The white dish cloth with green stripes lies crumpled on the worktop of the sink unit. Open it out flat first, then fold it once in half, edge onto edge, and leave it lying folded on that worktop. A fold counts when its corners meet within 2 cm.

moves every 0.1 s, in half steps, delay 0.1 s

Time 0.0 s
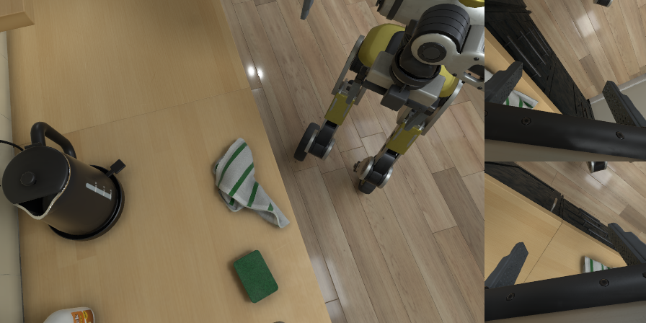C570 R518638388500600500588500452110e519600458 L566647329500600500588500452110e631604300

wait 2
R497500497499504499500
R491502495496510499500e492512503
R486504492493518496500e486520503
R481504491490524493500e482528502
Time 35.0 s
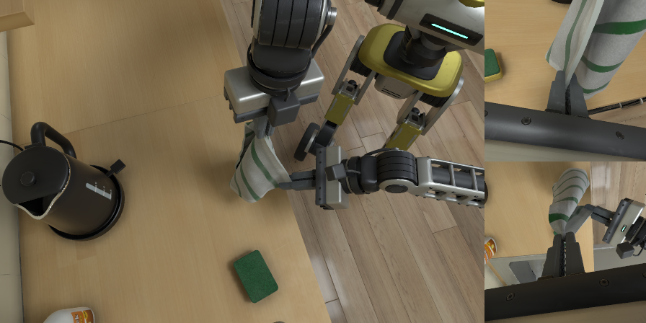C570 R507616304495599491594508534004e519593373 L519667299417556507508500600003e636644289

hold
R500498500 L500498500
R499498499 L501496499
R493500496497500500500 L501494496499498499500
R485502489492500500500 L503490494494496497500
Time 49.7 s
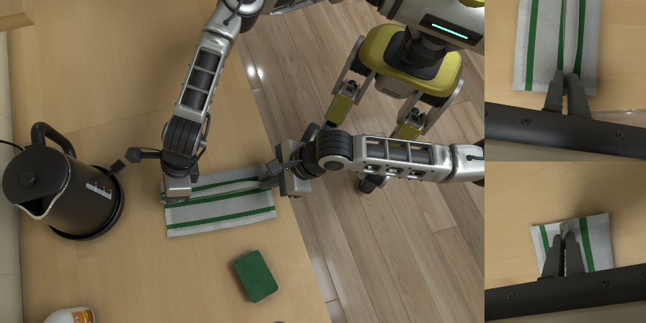C570 R459689293474591469479526594005e498630377 L511689303445584496493500600008e613643302

R502530477 L505532477
R502526483 L504524484
R501516490 L501516490
R501508496 L501508496
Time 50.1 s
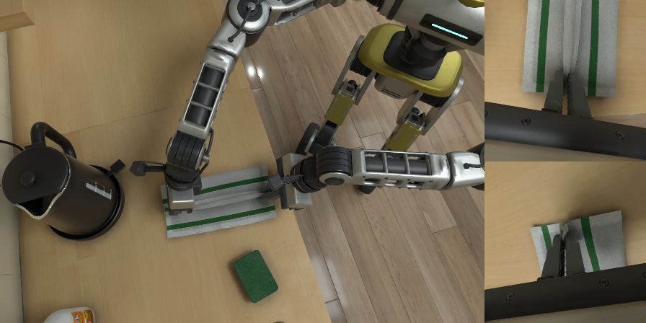C570 R459694290474591469479526594005e501633373 L512694299445584496493500600008e614646302

L500502500499500499500
hold
L500500500
hold
R500500500 L500500497
R499498499 L501498493
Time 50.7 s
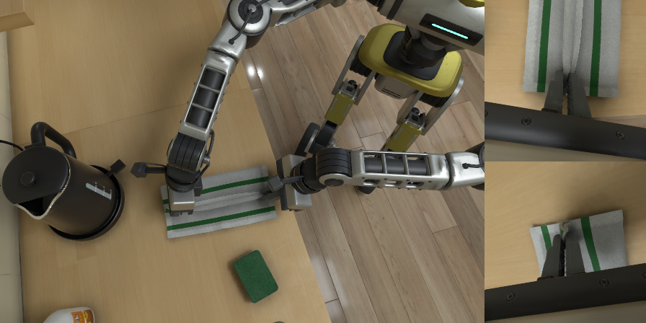C570 R459695289474591469479526594005e501633373 L512694299446584495493501600008e614646302

R499498499 L501498490
R500498497 L504498487
R501498499 L502498489
L502498491
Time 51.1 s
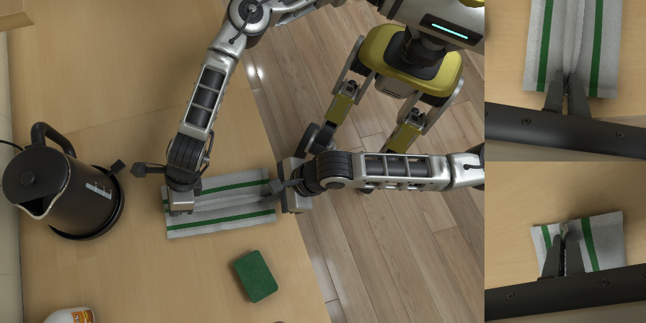C570 R459694289474591469479526594005e501633372 L512694297446584495493501600008e614646302

R499498499
hold
hold
hold
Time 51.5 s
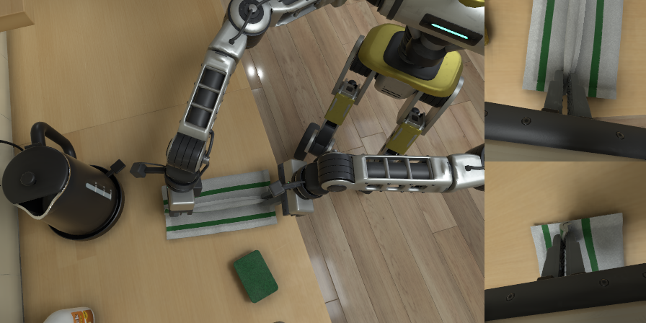C570 R459694289474591469479526594005e501633372 L513694296446584496493500600008e615646301

R500494500500500500540 L500500500500500500540
R500488500500500500540 L500500500500500500540
R501494496499500501540 L501500496500500500540
R501502490499500501515 L501500490500500500515
R503502479499500501500 L503500479
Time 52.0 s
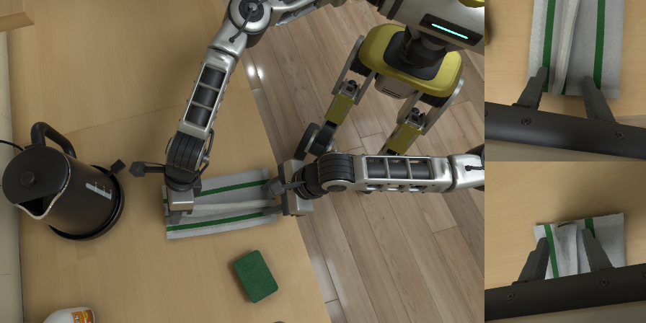C570 R459693289473591468478526594055e501633371 L513694296446584495493501600055e615646301

R504492469497500503500 L506498470
R507488463492500506500 L508496461
R507484460490500507500 L507490460
R507474466490500507500 L506476464
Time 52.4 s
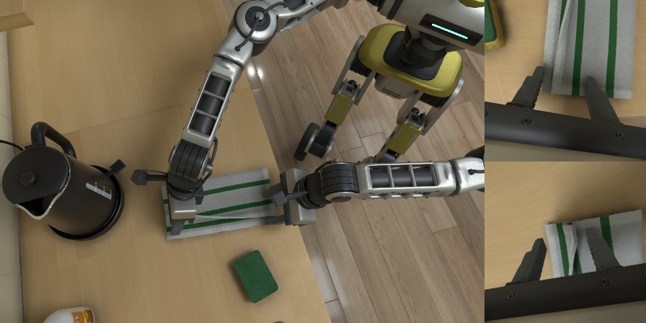C570 R460691282471589465478529593055e505634366 L514693289446584496492500600055e615646301

R505458474493500505500 L506460476
R505440494496500504500 L512442490
R507430510499500501500 L523432505
R515430528e482446540 L545430517
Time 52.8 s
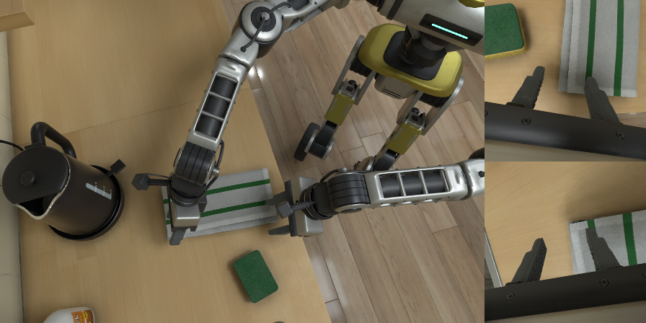C570 R462681278467586461476532592055e505628367 L516683285446584496492500600055e618640298

R526434540 L565436524
R530440553 L580438528
R532442554 L586440533
R530444553 L585444532
